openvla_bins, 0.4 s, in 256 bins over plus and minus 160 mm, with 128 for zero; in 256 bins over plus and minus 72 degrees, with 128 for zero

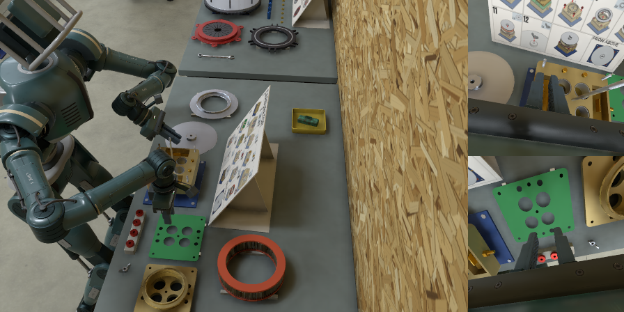R -187 172 1380, 1 73 68, -13 68 -72, 26. L -193 -58 1607, 77 52 37, -11 68 -73, 10. Base. Camera 2019, -1 -73 -68

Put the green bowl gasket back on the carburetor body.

128 128 128 128 128 128 60 136 107 138 129 123 134 23 128 128 128
